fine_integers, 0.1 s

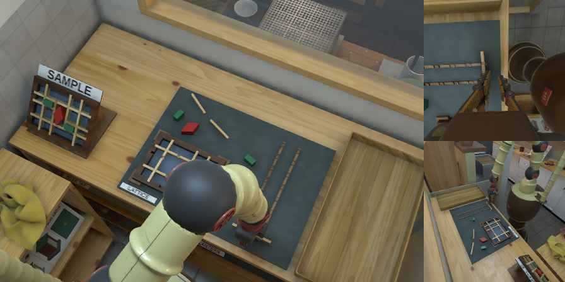R 388 -59 67, 0 0 -100, -99 -17 0, 19. Camera 77 -187 1352, 35 28 -89, 59 -81 -2
38843,-5913,6749,-23980,20292,6,1913

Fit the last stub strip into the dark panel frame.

40581,-6544,6632,-23978,20291,5,1915
